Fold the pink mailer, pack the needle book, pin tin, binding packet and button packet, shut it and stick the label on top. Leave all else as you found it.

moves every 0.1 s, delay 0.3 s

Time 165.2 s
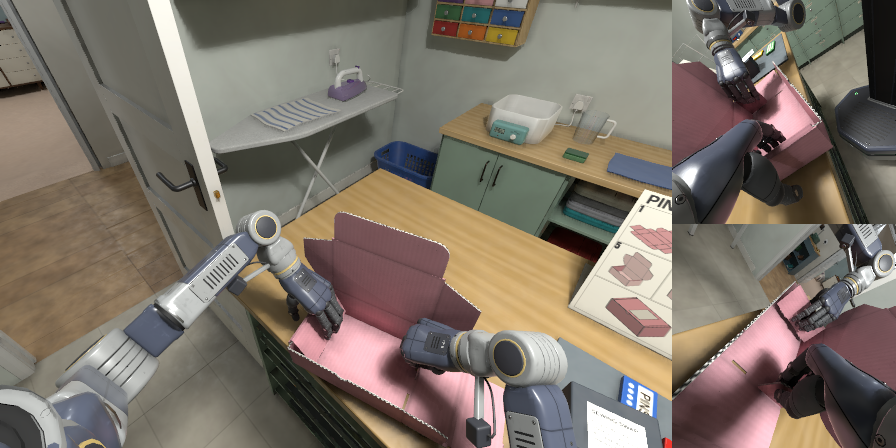C540 R541647322513596526411500545000t515539623i521550625m504551624r488551622l472550609e561638235 L487650344500600500412500548067t515490625i521408626m504408625r488407622l473412610e422612301 E514540

hold
hold
hold
hold
hold
hold
Ri497481491r500496498l501497499
hold
hold
Ri497482491
hold
hold
Ri498480490
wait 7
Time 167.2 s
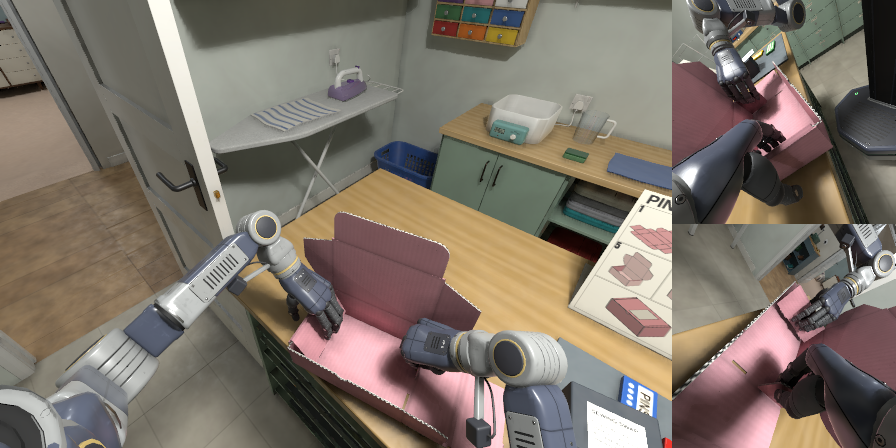C540 R541647322513595526411500545000t515538623i521550625m504551624r487550622l472549609e561638235 L487650344499600500412500548067t515490625i521408626m504408625r488407622l473412610e422612301 E514540

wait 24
Rt506528486l503497499
hold
hold
hold
hold
hold
hold
hold
hold
hold
hold
hold
hold
Rl501497498
hold
hold
hold
hold
hold
hold
hold
hold
hold
L499501500500499502500t500501500
L498501501t500503499m500501500l500497499
L497501502501500502500t500506499i500501499r500501500l500495498
L495500502502500503500t500506499m500501500
L494500502502500503500
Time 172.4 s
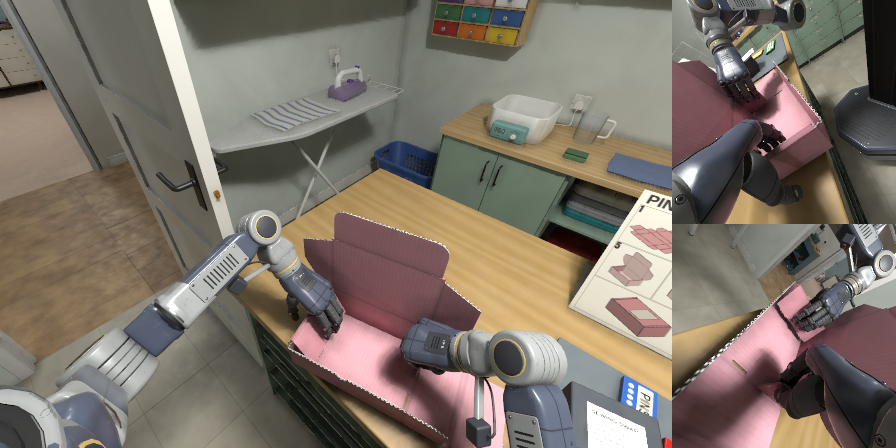C540 R541647322513596526411500545000t515538623i521550625m504551624r487550622l471549609e561638235 L487650344498600500412499547068t515491625i521408626m504408625r488407622l473412610e422612301 E514540

L494500503501499503500l499496499
L493499503501499503500i499505501m500505500
L492499504502500503500t500501500i499507501m500507500r500503499
L492500504502500503500m500508500r500504499
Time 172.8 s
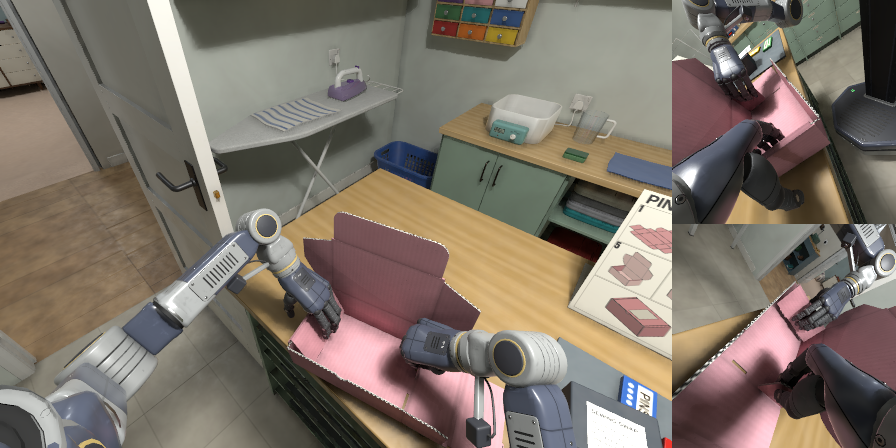C540 R541647322513596526411500545000t515538623i521550625m504551624r487550622l471550609e561638235 L486650345495600502412495548078t515497624i521404624m504404625r488406622l474410609e421611301 E514540

L491501504502499504500i500510501m500510500r500505500
L491501503502499504500m501511500r500505500
L490501504i500511501m501512500r500506501
R503507499 L500500500500500500500i501512502m501513500
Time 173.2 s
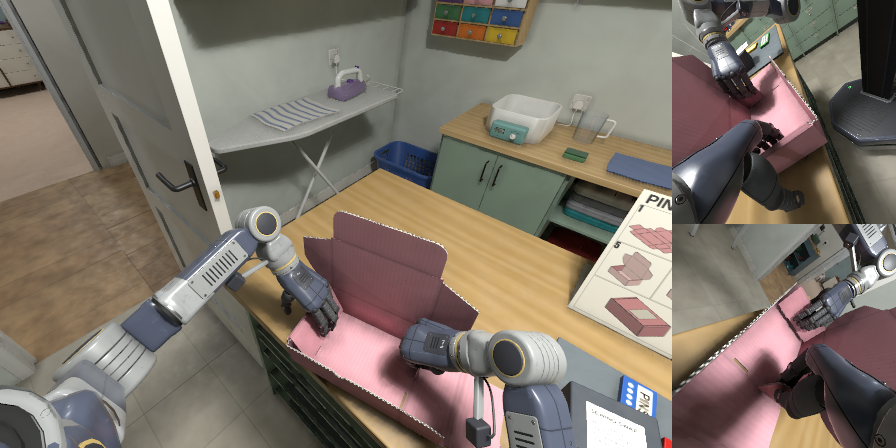C540 R541647322513596526410500544000t515538623i521550625m504551624r487551622l471550609e560638235 L484649346492600504413491548079t515498624i520404624m503403625r487405621l473408608e421610302 E514540

Rt505531484m500494497r502494497l502497499 L501499498500499501500i501513502m501513500r501507501
Li501511501m501512500
Lm501509500
Rr501495498l501497499 L497500501500500501500r500502500
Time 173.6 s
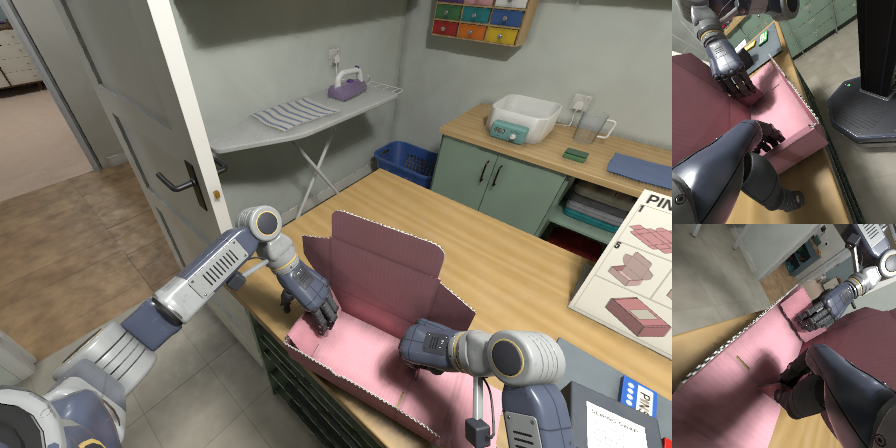C540 R541647321513596526410500544000t515538623i521549625m504551624r487552622l472551610e561638235 L484649346491600505413490548074t515498624i521409626m504409625r487410622l473408608e421610302 E514540

Lr500501500
L496500500i500506500m500506499r500499500
L495499498500497500500i500505500r500498500
R504508499 L495498495499495498500t500502500i500503501m500504500r500497500l500498499
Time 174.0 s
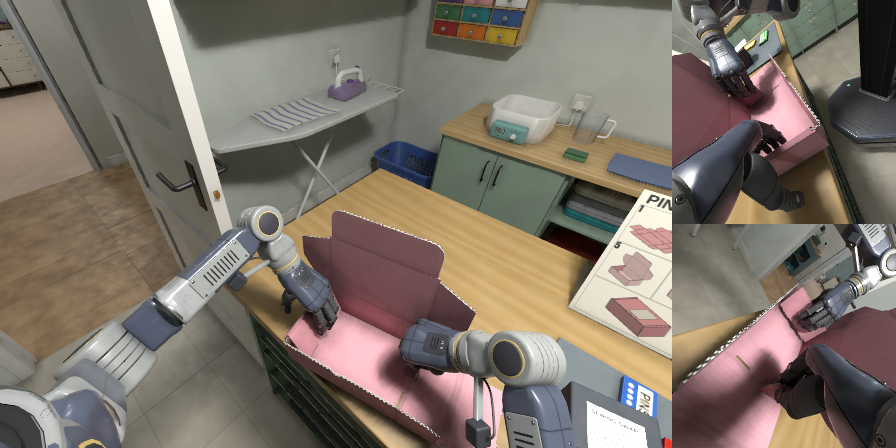C540 R541647321513596527410500544000t514538623i521549625m503551624r488552622l472552610e560638235 L484649346491599504413490548072t515498624i521411626m504410626r488411622l473408608e421610302 E514540

L495497492498493495500r500496500
L495497490497490494500t500502500i500501500m501502500r500496500l500497499
L496498488497488494500t500502500i500499500m501501500
L496498486498486495500t500503500i500496500m501498500r500497500l499495498
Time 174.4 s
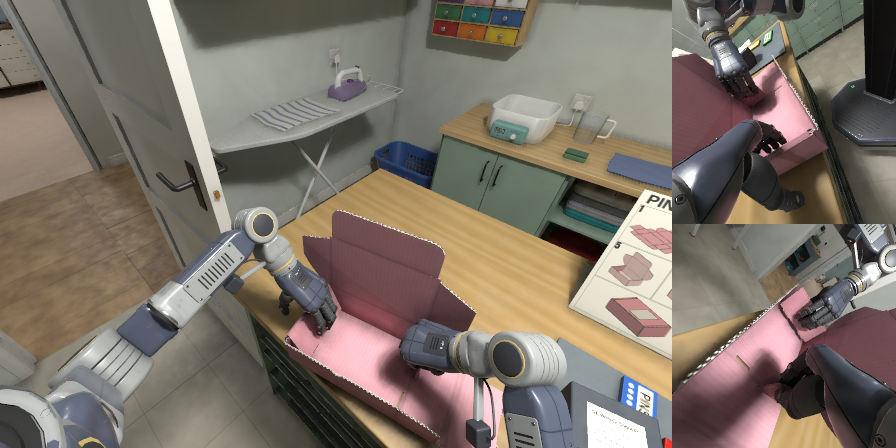C540 R541647321513595527410500544000t514538623i521549625m503551624r488552622l472552610e561638235 L483648343496600502409496540073t515499624i521411626m504411626r488407622l473408608e420612298 E514540

L497499486499485496500t500502500i500494500m500497500
L498499487499485496500i500495499m500497500
R503508500 L499499488500485496500i500496499m500497500e499514471
L500499488500485497500e502514471
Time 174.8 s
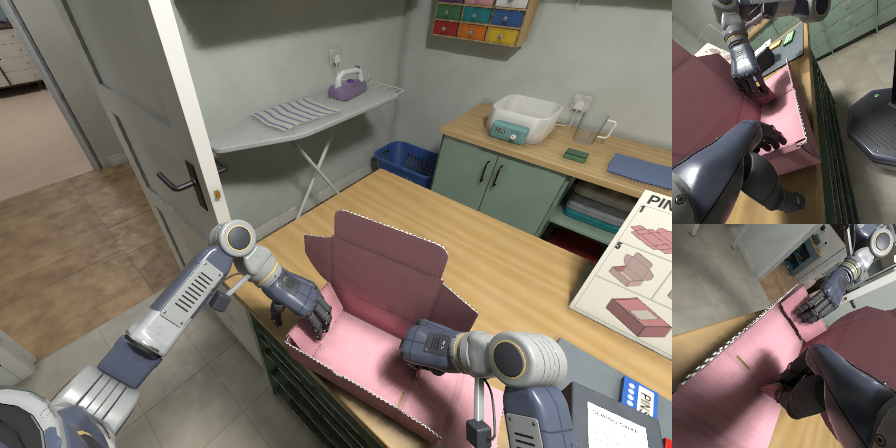C540 R541647321513595527410500544000t514538623i521550625m503551624r488552622l472552610e561638235 L482647338503600500403503522079t515502624i521408626m505408625r488404622l472404606e418620287 E514540

L501499488500485498500m500498500
L502499488500485498500
Rt506531484m501493496r500496498l500497499 L502498488500485498500
L502498490500485498500r500502500
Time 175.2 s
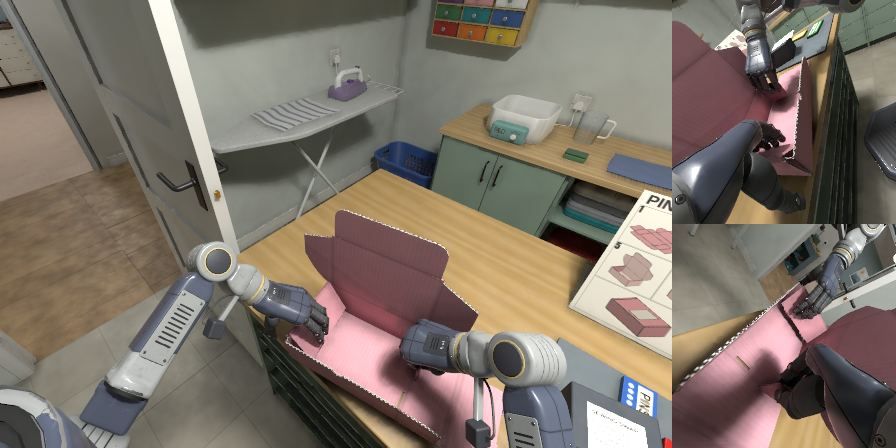C540 R541648322513595527411500545000t514538623i521550625m503551624r488552622l472552610e561638235 L482647333508600501400508499082t515502624i521404625m505405625r488402622l472403606e419627274 E514540

L505498492500485499500
L507499494500485500500
L509499497501485500500r500502500
L510498500501486500500r500502500
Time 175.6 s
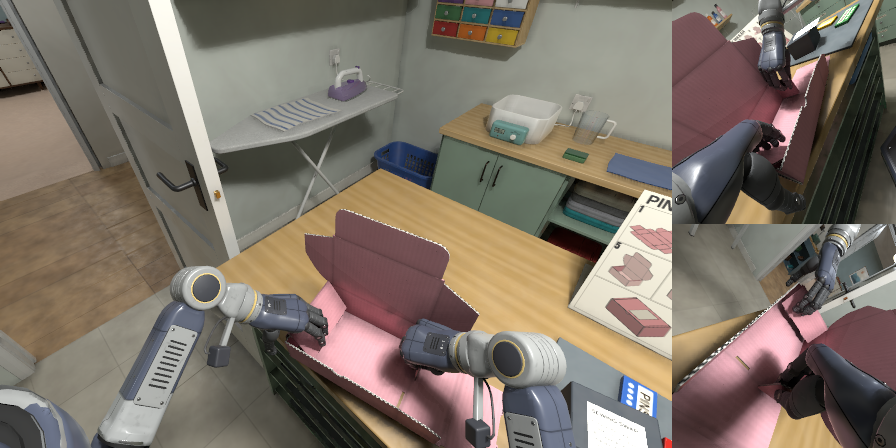C540 R541648322513596527410500545000t515538623i521550625m504551623r487552622l471551610e561638235 L483646329511599503404512476083t515502624i521404625m505404625r488403622l472403606e428633261 E514540

L511498506500487500500
L512499510500489501500
L510503509501491505500r499501500
L508506505502493509500e495499507
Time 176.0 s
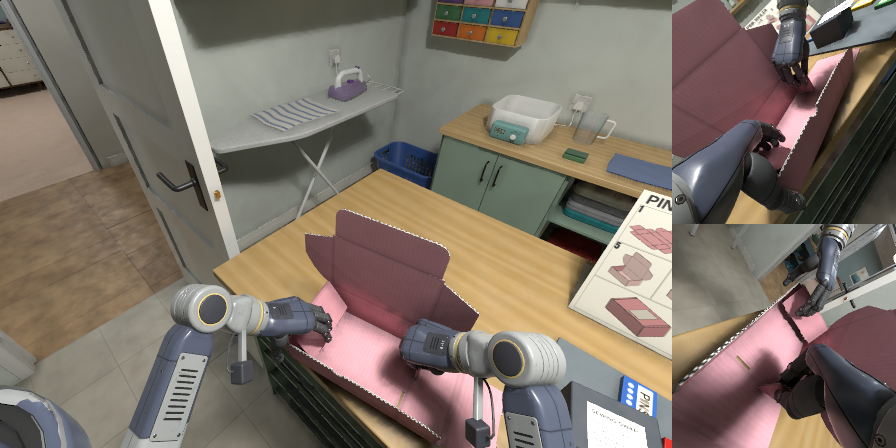C540 R541648322513595527410500545000t515538623i521550625m504551623r487552622l471551610e561638235 L487645330511599507411512456083t515502624i521404625m505404625r488404621l472403606e437636255 E514540

L507506501502495509500r499500500
L505505499501497507500
L503504499
L501502500r499501501
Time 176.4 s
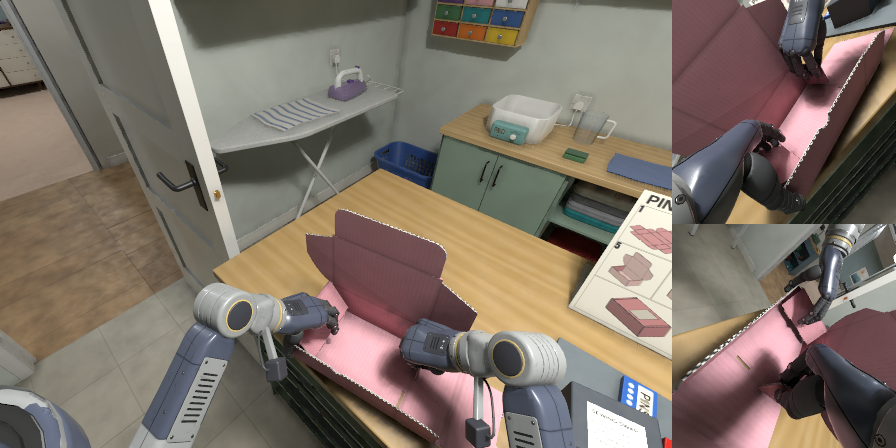C540 R541647322513596526411500545000t515538623i521550625m504551623r487552622l471551610e561638235 L490647332499600509416504446083t515503624i521404625m505404625r488404621l472403606e436636258 E514540

Lr499501501
hold
hold
hold
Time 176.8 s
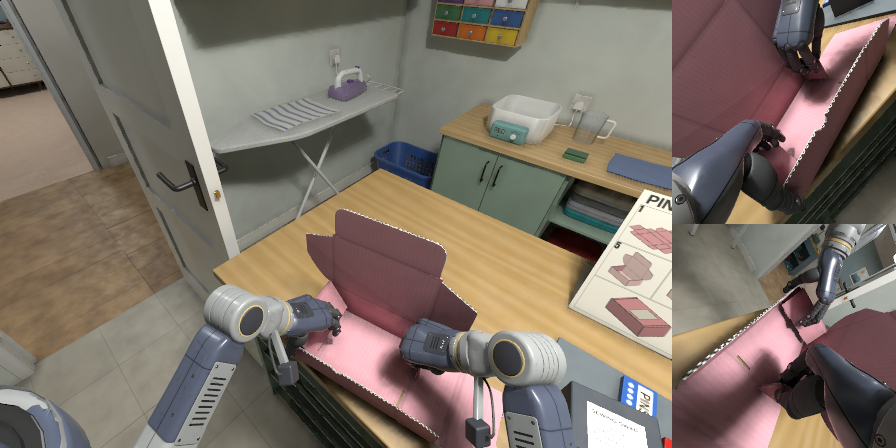C540 R541647322513596526411500545000t515538623i521550625m504551623r487552622l471551610e561638235 L490648332497599510416502445083t515503624i521404625m505404625r487403622l472403606e436636258 E514540

R503509499
R503510499
R503511499
hold
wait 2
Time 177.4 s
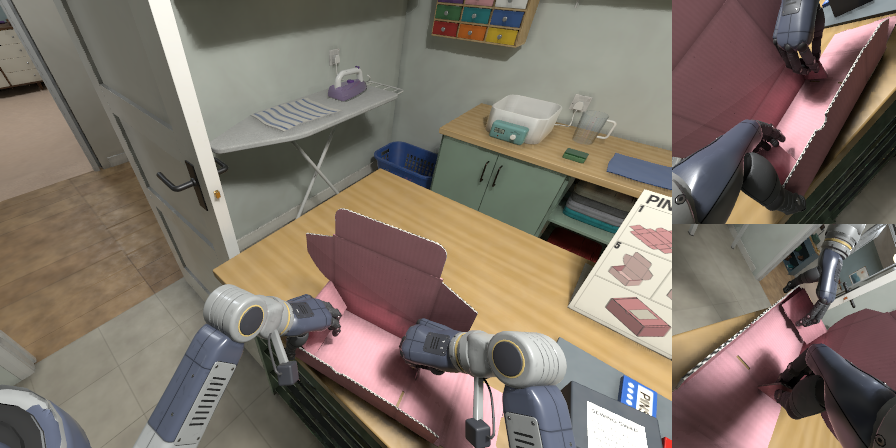C540 R541648322513595527411500545000t514538623i521550625m504551623r487552622l471551610e561638235 L490648332497599510416503446083t515503624i521404625m505404625r487403622l472403606e436636258 E514540

Lt501499501
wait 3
L501499500500500499500t500498500i500502500m499501500r500507500l500505502
L501497500500500497500t499493501i500504501m499502500
L500495500499501495500t500490501i500506501m500503500r500506500
L499494500499501493500t500492501i500504501m500502500
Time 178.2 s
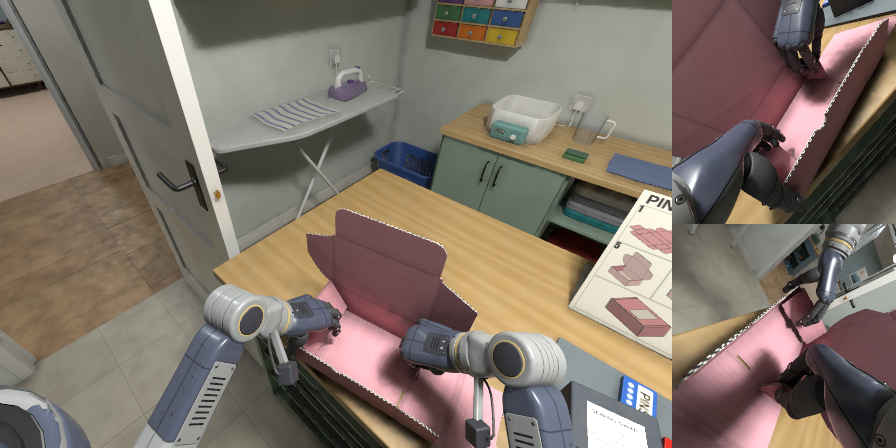C540 R541648322513595527411500545000t514538623i521550625m504551623r487552622l471551610e561638235 L490648332497599510416503446084t516503625i521404625m504404625r487404622l472404607e436636258 E514540

L499493500500501492500t500497500i500502500r500503500l500502501
L499492501500501492500t499501500m500501500r500503500
L499492502500502493500t499503499i500499499
R502511500 L499494503501501495500t499503499r500502500
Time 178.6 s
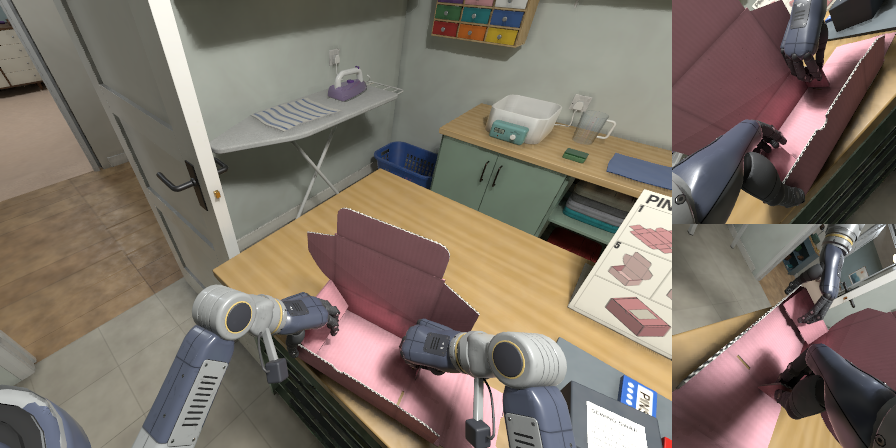C540 R541648322513595527411500545000t514538623i521550625m504551623r487551622l471551609e561638235 L490645332508599510416512447072t516495626i521410626m504407625r488409622l473408608e438637256 E514540

L499496504501500497500i500498500l500501500
L500497504i500499500r500502500l500502501
hold
hold
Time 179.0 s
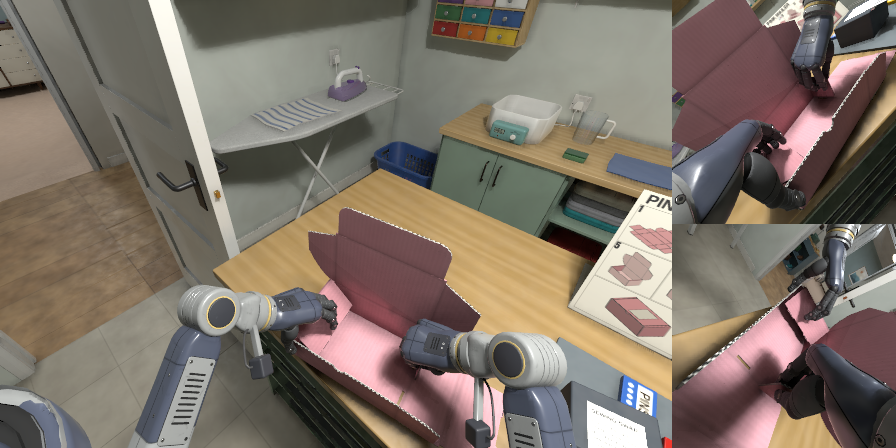C540 R541648322513595527411500545000t515538623i521550625m504551623r487551621l471551609e561638235 L490642333516598510416519449077t516500625i521409626m504408625r488411622l473410609e438636255 E514540

L500501501500500500500t499499500
hold
L501500500t499500500
L501500500
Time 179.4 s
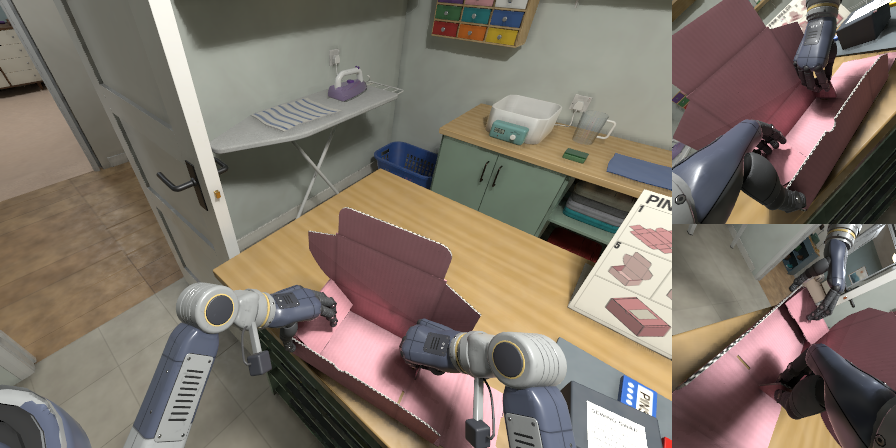C540 R541648322513595527411500545000t514538623i521550625m504551623r487551621l471551609e561638235 L490642334517598510416520449077t516500625i521408626m504408625r488412622l473411609e437636256 E514540

hold
hold
L501501501
L502501501
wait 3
L502502502500500501500t499500500i500498500m500499500r500498500l500498499
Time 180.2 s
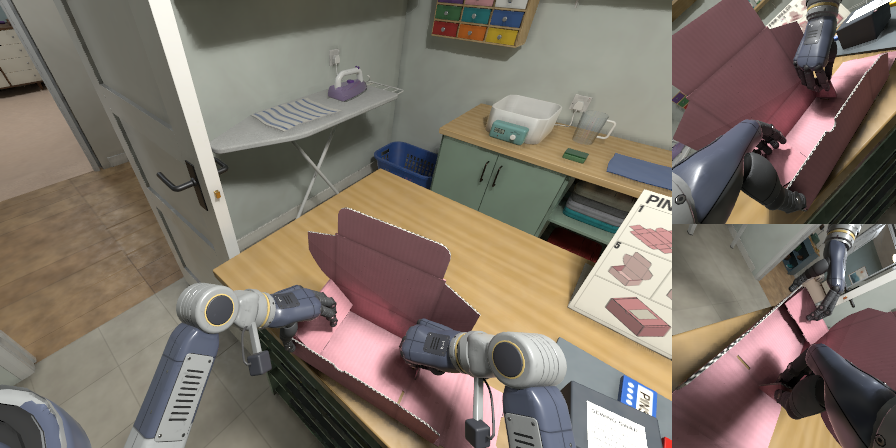C540 R541648322513595527411500545000t515538623i521550625m504551623r487551621l471551609e561638235 L490642334517598510416520449078t516501624i521408626m504408625r488412622l473411609e437636256 E514540

L503504503500499503500t499502500i500496500m500496500r500493500l499493498
L503505503499498504500t499505500i500492500m500492500r500489500l499489496
L504505503499498504500
L504505502500499504500t500503500r499492500l500495498
L504505502500499504500t500504499i500496499m500496499r499490499l500496498
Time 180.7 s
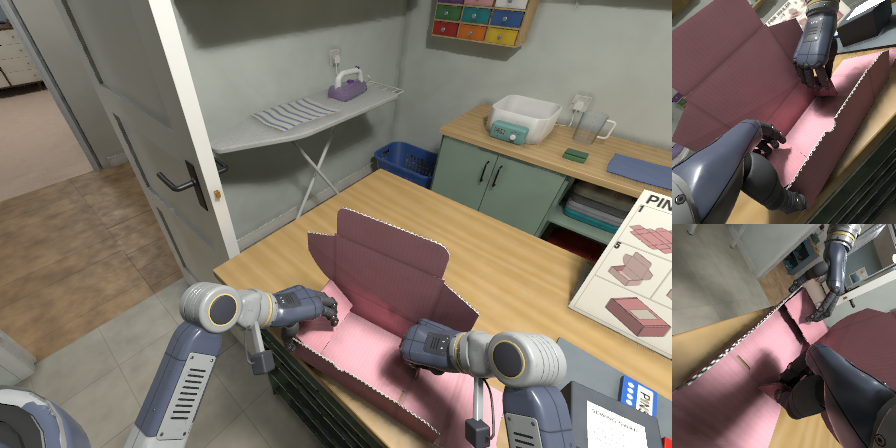C540 R541648322513595527411500545000t514538623i521550625m504551623r487551621l471551609e561638235 L490643335514599510416517448083t515503624i521405626m504405625r488408622l472407608e435636258 E514540

L504505502500498504500m500497500
L504505501500497504500t500503499r499494499
L504506501500497504500
L503506501500498505500t500502499i500498500m500497500r500497500l500498499
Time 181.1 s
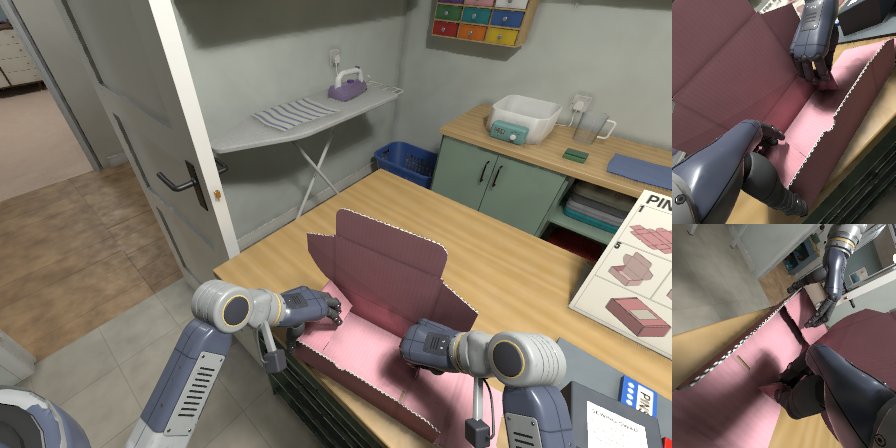C540 R541648322513595527411500545000t514538623i521550625m504551623r487551621l471551609e561638235 L491645336508599510417512446096t515509624i521398625m504398625r488395621l472399604e434635260 E514540

L503506500500498506500r500499501
L502506499501497507500m500498500
L502506498501497507500t501500500i500499500m500499500r499503502l500499499
L502506498501496506500t501498500
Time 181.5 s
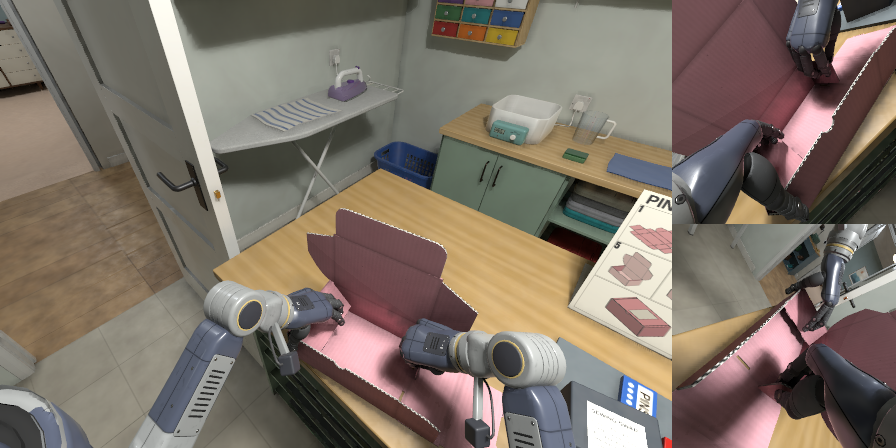C540 R541648322513595527411500545000t514538623i521550625m504551623r487551622l471551610e561638235 L492647336500599511418506443096t515513622i521395624m504396625r488389620l472397603e435635261 E514540

L501507499502496507500t501497501r499505502
L501507499502497507500t500496501l499498499e501500499
L500506499502497507500t500496501
L499506500502497506500r500504501
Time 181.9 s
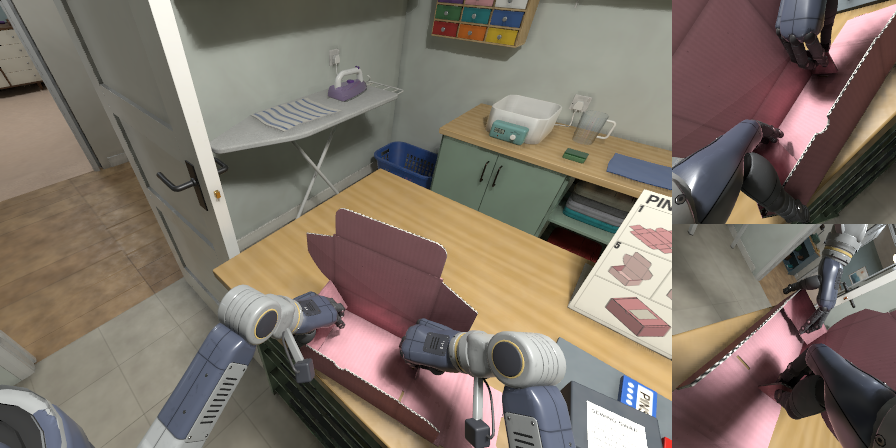C540 R541648322513595527411500545000t514538623i521550625m504551623r487551622l471551610e561638235 L492650335490599513421500439096t516512622i521395624m504394625r487389621l473398603e437636260 E514540

L499506500502497505500l499498499
L499505500502498504500r500505501
Lr499505500
Ll499500500
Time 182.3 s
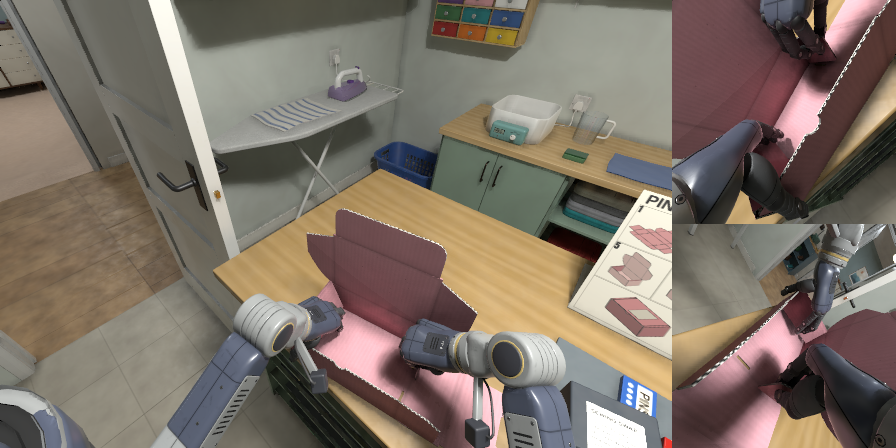C540 R541648322513595527411500545000t514538623i521550625m504551623r487551622l471551610e561638235 L491652335479596517424495435096t516509623i521395625m504394625r488391622l472395602e438636259 E514540

hold
Ll500501501
hold
Lr499502501
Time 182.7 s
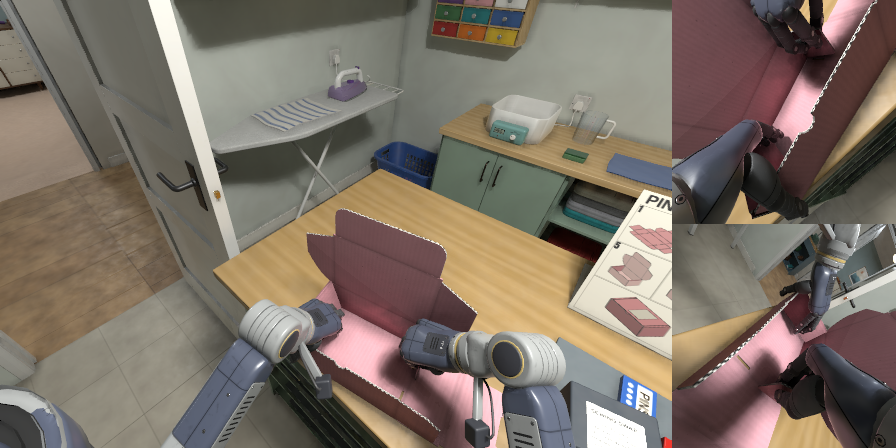C540 R541648322513595527411500545000t514538623i521550625m504551623r487552622l471551610e561638235 L491653335478596517424494435096t516509623i521395625m504394625r488394621l472395602e439637258 E514540

hold
hold
Lr499502501
Ll500501501
hold
Lr499501501
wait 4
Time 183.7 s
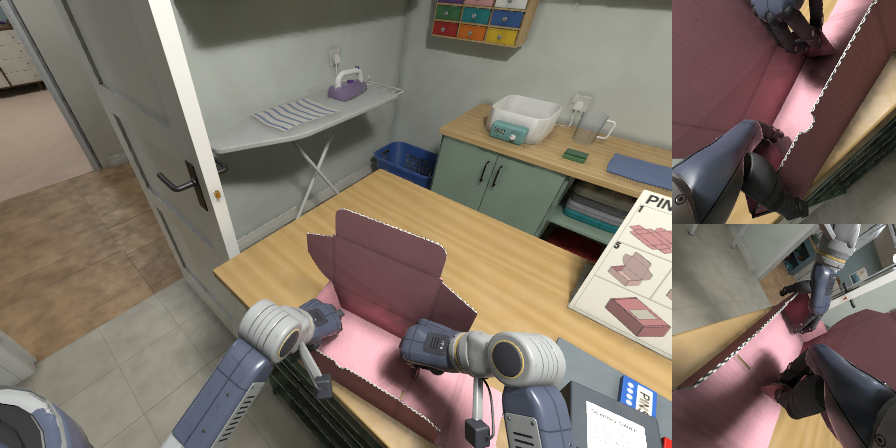C540 R541648322513595527411500545000t514538623i521550625m504551623r487552622l471551610e561638235 L491653335478596517424494435096t516509623i521395625m504394625r487394622l472397603e439637258 E514540

Lr499501500
Ll499499499
Lr499500500
hold
hold
Ll498497499
Lr500500499
Ll498497498
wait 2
Lt499499500l498497499
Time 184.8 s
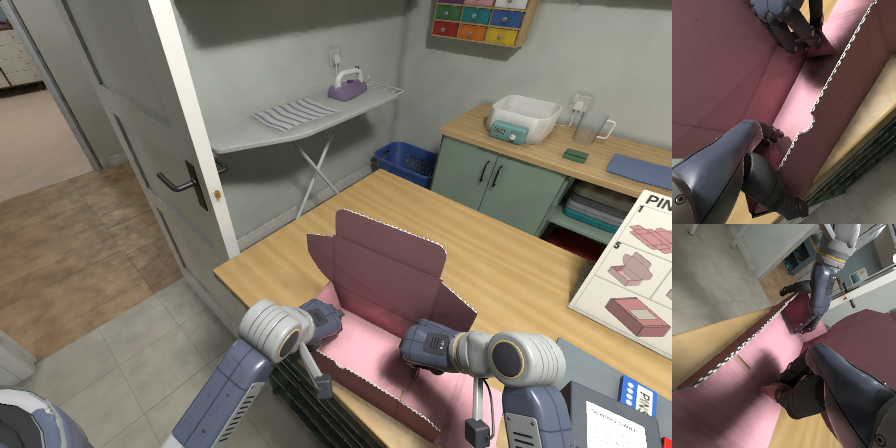C540 R541648322513595527411500545000t514538623i521550625m504551623r487552622l471551610e561638235 L491653335478596517424494435096t516509623i521395625m504394625r487393621l472395602e439637258 E514540

Lr499501501
Ll499499500
Ll501503502
Ll501504502
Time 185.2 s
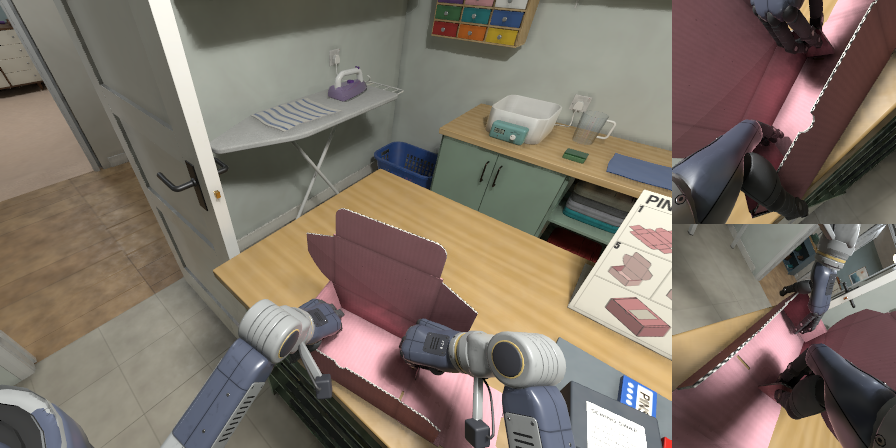C540 R541648322513595527411500545000t514538623i521550625m504551623r487552622l471551610e561638235 L491653335478596517424494435096t515508623i521395625m504394625r488393621l470392600e439637258 E514540

Ll501503502
Lt501500500l500503502
Ll500502501
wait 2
Ll499500500
